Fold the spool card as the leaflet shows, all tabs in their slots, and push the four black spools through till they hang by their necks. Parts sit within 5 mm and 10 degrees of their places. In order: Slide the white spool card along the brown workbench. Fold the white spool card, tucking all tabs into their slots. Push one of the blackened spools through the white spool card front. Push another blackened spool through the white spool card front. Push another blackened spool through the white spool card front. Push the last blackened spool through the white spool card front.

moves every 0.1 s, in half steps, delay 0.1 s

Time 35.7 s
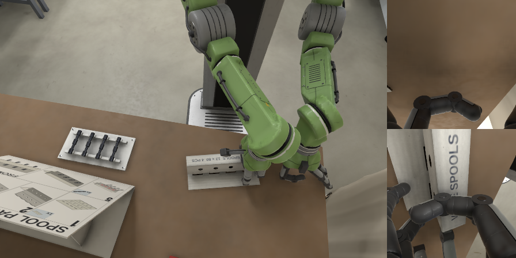C564 R540660309502598519492481598020t519440647i518476595m482520649r482470647e511597369 L572671297502596472599494487126t518599631i518388619m482522597r482603628e588610390

Rt500497500r500509499
hold
hold
hold
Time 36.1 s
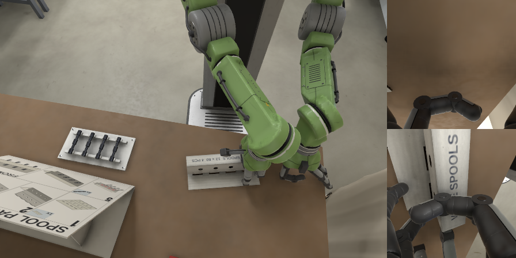C564 R540660309502598519492481598022t519437647i518476595m482520649r482471648e511597369 L572671297502596472599494487126t518599631i518388619m482522597r482603628e588610390

Rt500501500
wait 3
Rt500501500r500507498
Rr500511497
Rt500501500r500515496
Rt500501500r500518495
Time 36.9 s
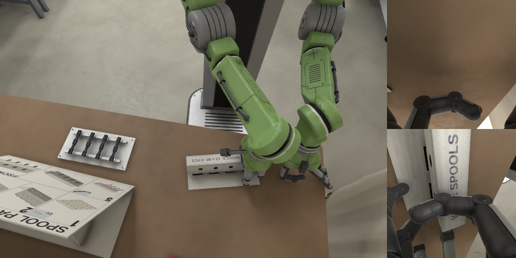C564 R540660309502598519492481598021t519438647i518476595m482520649r482471647e511597369 L572671297502596472599494487126t518599631i518388619m482522597r482603628e588610390

Rr500519494
Rr500519494
hold
hold
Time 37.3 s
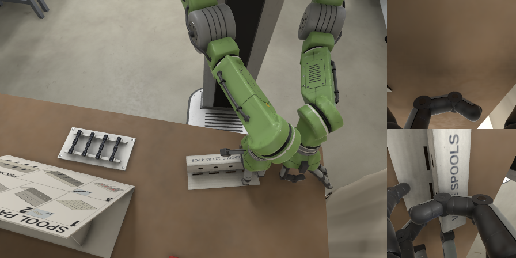C564 R540660309502598519492481598020t519439647i518476594m482520649r482475647e511597369 L572671297502596472599494487126t518599631i518388619m482522597r482603628e588610390

hold
R498500494
R498502488
R498506492
R498508496
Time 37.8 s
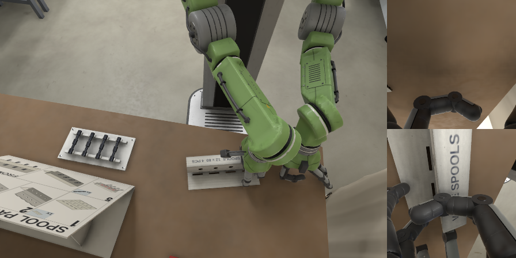C564 R540661308502598519492481598020t519439647i518476594m482521649r482477646e511596367 L572670297502596472599494487126t518599631i518388619m482522597r482603628e588610390

Rr500497501
R498506500r500494501
Rr500491501
Rt500497500
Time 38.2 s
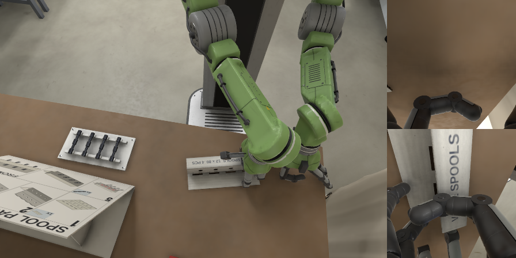C564 R541661307502598519492481598020t519440647i518475594m482521648r482474647e511596367 L571670297502596472599494487126t518599631i518388619m482522597r482603628e587610390

Rr500504500
Rr500510500
hold
Rt500501500
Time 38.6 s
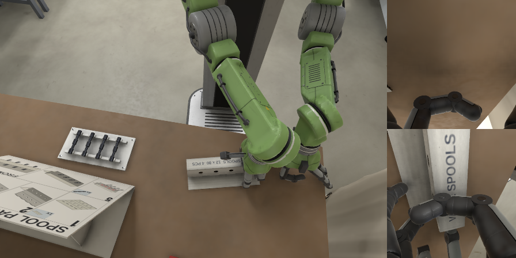C564 R541661307502598519492481598023t519436647i518475594m482520648r482469648e511596367 L572670297502596472599494487126t518599631i518388619m482522597r482603628e587610390

hold
Rm500490497r500507499
hold
hold
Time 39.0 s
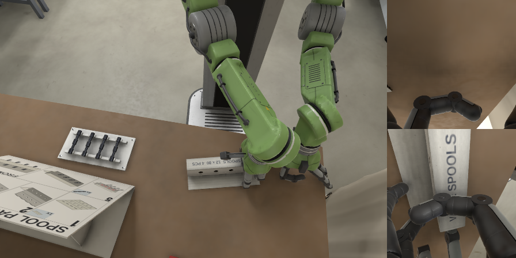C564 R541661307503598519492481598022t519437647i518475594m482520648r482471648e511596367 L572670297502596472599494487126t518599631i518388619m482522597r482603628e587610390

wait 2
R498502500
R498500500
R498496500
R498492500
hold
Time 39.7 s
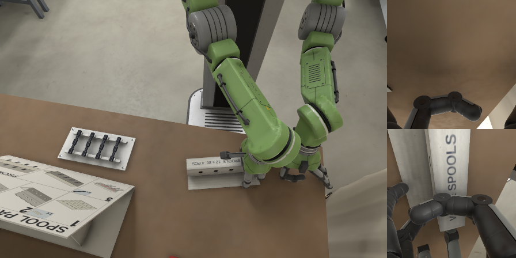C564 R540661307502598519492481598022t519437647i518475594m482520648r482471648e511596367 L572671297502596472599494487126t518599631i518388619m482522597r482603628e588610390

hold
hold
Rt500499500r500506497
hold
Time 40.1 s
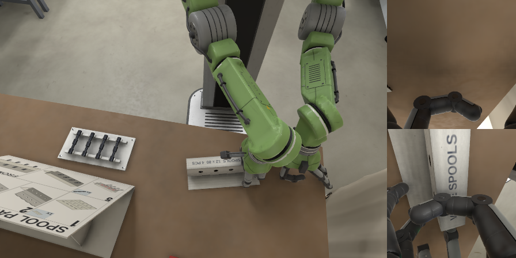C564 R540660307502598519492481598022t519438647i518475594m482521649r482470648e511596367 L572670297502596472599494487126t518599631i518388619m482522597r482603628e588610390

Rr500507496
Rr500511496
Rt500501500r500514496
Rr500517497
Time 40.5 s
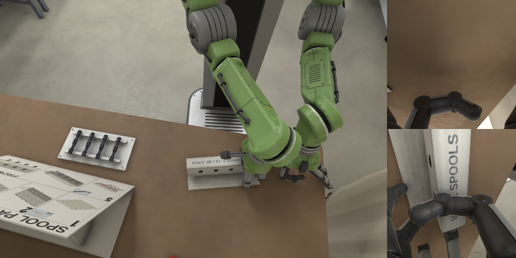C564 R540660307502598519492481598023t519437647i518475594m482521649r482471646e511596367 L572670297502596472599494487126t518599631i518388619m482522597r482603628e588610390

hold
hold
Rt500501500r500498501
Rr500495501
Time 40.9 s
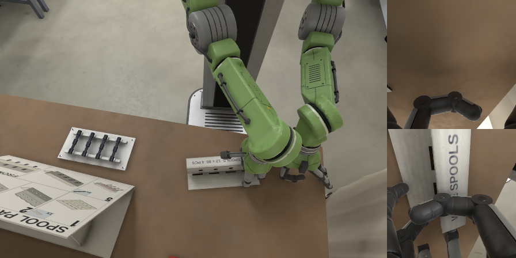C564 R540660307502598519492481598022t519438647i518475594m482521649r482476646e511596367 L572671297502596472599494487126t518599631i518388619m482522597r482603628e588610390

Rr500494501
Rt500501499
R498500502r500505499
R498500506t500498500r500511498
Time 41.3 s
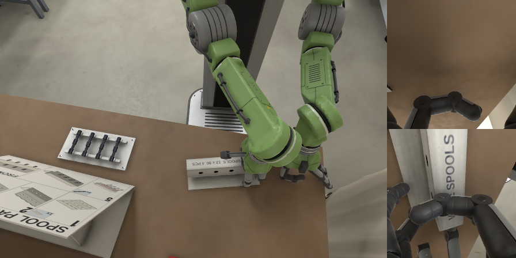C564 R540660307502598519492481598020t519439646i518476594m482519648r482467648e511596367 L571670297502596472599494487126t518599631i518388619m482522597r482603628e587610390

R498502510
R498502508
hold
R498504502
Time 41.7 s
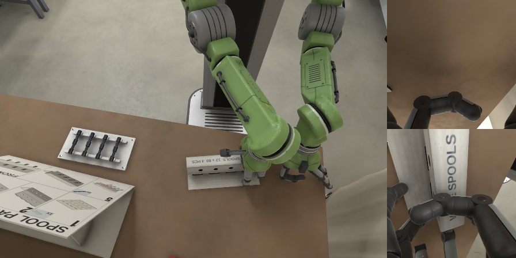C564 R540660309502598519492481598023t519437647i518476594m482519648r482470647e511597368 L571670297502596472599494487126t518599631i518388619m482522597r482603628e588610390

R498508500
R498510502
R498510502
R498508502
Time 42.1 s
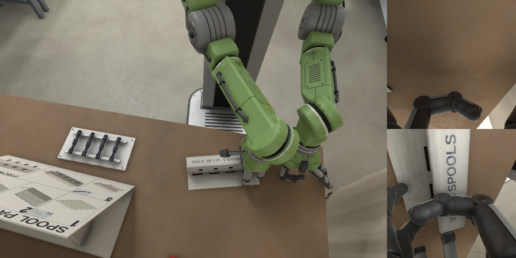C564 R540661309502598519492481598023t519437647i518476594m482518648r482472647e511597368 L571670297502596472599494487126t518599631i518388619m482522597r482603628e587610390

hold
Rt500502500
hold
hold
R498502500t500498500
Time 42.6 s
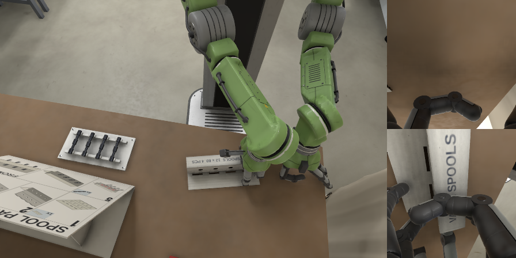C564 R540662309502598519492481598020t519439647i518475594m482518647r482472647e511597368 L571670297502596472599494487126t518599631i518388619m482522597r482603628e587610390

R498498500
R498492498t500499500
R498490498
hold
hold
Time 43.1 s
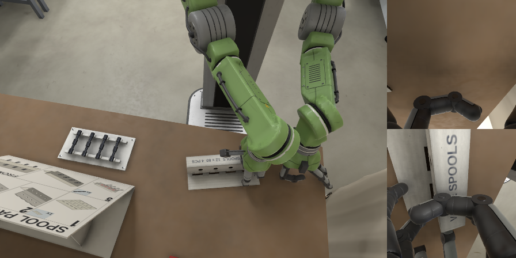C564 R540661309502598519492481598022t519437647i518476594m482519648r482472647e511597368 L572671297502596472599494487126t518599631i518388619m482522597r482603628e588610390

hold
hold
R498498502
R498502502
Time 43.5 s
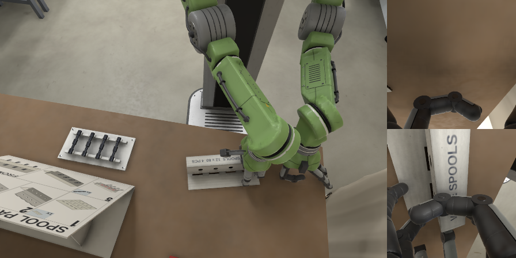C564 R540661309502598519492481598022t519437647i518476594m482519648r482472647e511597368 L571671297502596472599494487126t518599631i518388619m482522597r482603628e588610390

R498506500
R498508502
R498510502
hold
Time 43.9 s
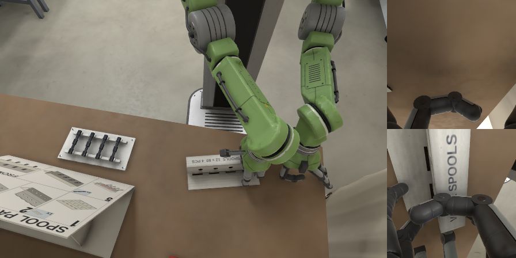C564 R540661309502598519492481598022t519437647i518476594m482519648r482472647e511597368 L571670297502596472599494487126t518599631i518388619m482522597r482603628e587610390

hold
Rt500499500
hold
Rt500501500
R498502500
R498498500
R498494500t500501500
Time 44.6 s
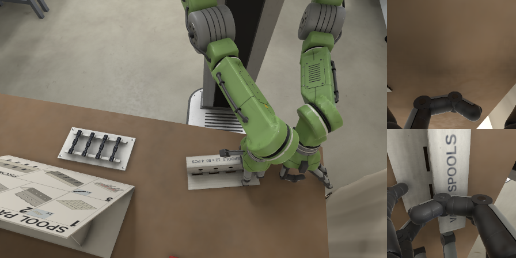C564 R540662309502598519492481598022t519437647i518475594m482518648r482472647e511597368 L571670297502596472599494487126t518599631i518388619m482522597r482603628e587610390

R498490500
hold
hold
hold
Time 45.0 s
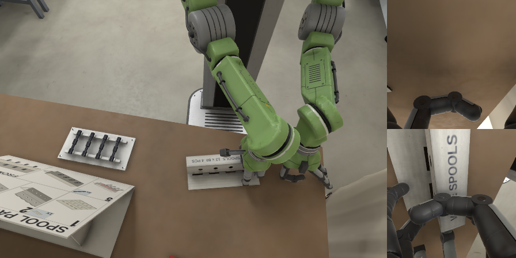C564 R540661309502598519492481598021t519438647i518475594m482519648r482472647e511597369 L571671297502596472599494487126t518599631i518388619m482522597r482603628e588610390

R500498492
R500498486
hold
R498500496
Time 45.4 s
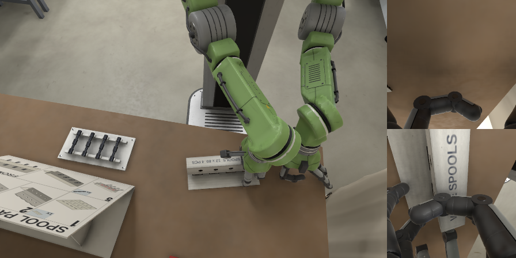C564 R540660308502598519492481598021t519438647i518475594m482520648r482472647e511596367 L571670297502596472599494487126t518599631i518388619m482522597r482603628e587610390

R498502498
R498506498
R498510500
R498510500
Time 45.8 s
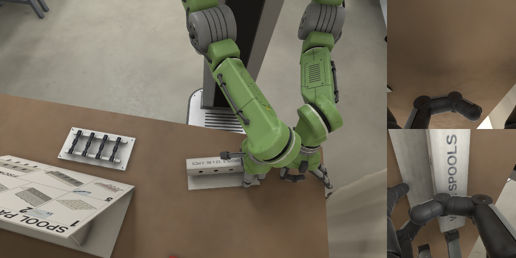C564 R540661307502598519492481598021t519438647i518475594m482520648r482472647e511596367 L571670297502596472599494487126t518599631i518388619m482522597r482603628e587610390

R498510502
hold
hold
R498504500
